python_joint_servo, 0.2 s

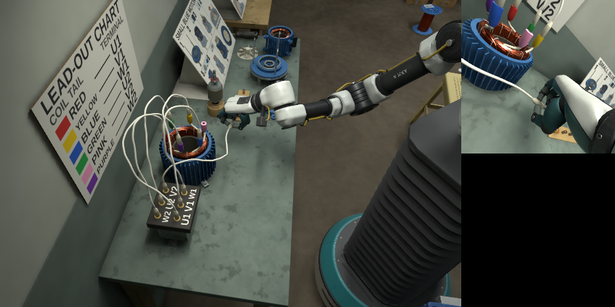R joints 14 30 97 -9 -74 50, 505 -496 85, 15 -18 -97, 66 -72 23, 1, tips 17 35 106, 19 56 108, 6 45 63, -10 43 56, -22 42 51. Torso joints 337. Base. Camera 888 214 911, -31 -56 -77, -88 48 0
arm.servo_j([0.240, 0.522, 1.684, -0.150, -1.297, 0.878])
arm.gripper.move(0.001)
arm.move_thumb(0.017, 0.035, 0.106)
arm.move_index(0.019, 0.056, 0.108)
arm.move_middle(0.006, 0.045, 0.063)
arm.move_ring(-0.010, 0.043, 0.056)
arm.move_little(-0.022, 0.042, 0.051)
torso.move(0.337)
base.move(0.000, 0.000, 0.000)

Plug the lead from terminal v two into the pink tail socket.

arm.servo_j([0.202, 0.549, 1.757, -0.160, -1.264, 1.029])
arm.gripper.move(0.000)
arm.move_thumb(0.018, 0.040, 0.103)
arm.move_index(0.020, 0.051, 0.105)
arm.move_little(-0.021, 0.042, 0.052)
